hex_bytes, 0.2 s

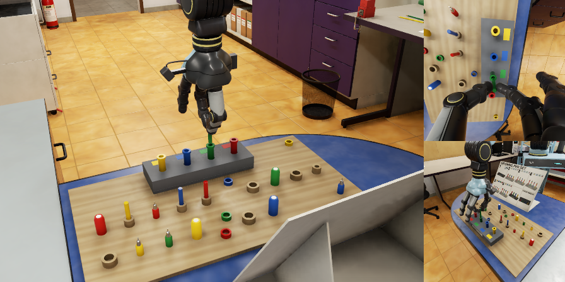R -20 424 841, -2 100 7, -38 -7 92, 4, tips 0 -15 176, 30 95 176, 0 12 178, -30 95 176. Camera 566, -2 49 87, 100 3 0

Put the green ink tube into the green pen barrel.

7FF7F8846800800800FFF800800800800800800800800800800800800
